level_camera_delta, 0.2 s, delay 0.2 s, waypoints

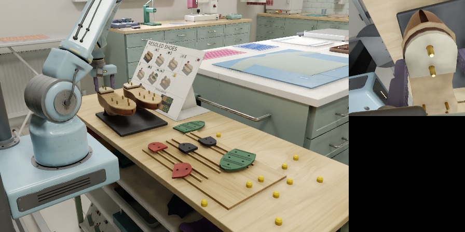R -309 369 1234, -1 100 -1, 84 1 55, 55. Base. Camera 1258, 0 37 93, 100 1 0

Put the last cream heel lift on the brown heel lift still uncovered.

R500500500500499500507 B500500500
